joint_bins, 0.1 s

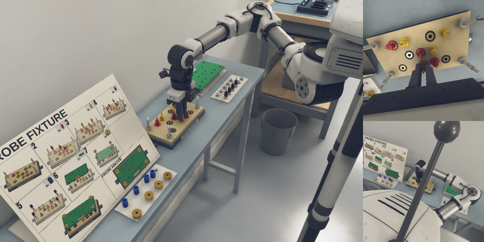R joints 44 104 -90 121 -79 83 -104, 634 124 51, 0 0 -100, 1 -100 0, 12. Torso joints 632. Base. Camera 176 874 710, 41 -67 -61, -86 -51 -1

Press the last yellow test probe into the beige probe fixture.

128 128 127 128 127 128 128 0 128 128 128 128
